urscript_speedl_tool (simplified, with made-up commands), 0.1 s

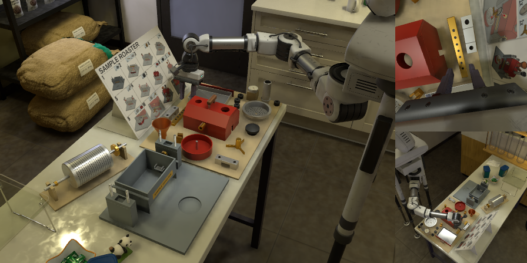R -43 879 1336, -8 98 -16, -89 0 46, 36. Base. Camera 947, 0 62 79, 100 0 0

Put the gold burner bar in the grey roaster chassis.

speedl(in_tool([-0.019, 0.005, 0.056, 0.00, 0.00, 0.00]), a=5)
rq_move(171)
set_base([0.000, 0.000, 0.00])
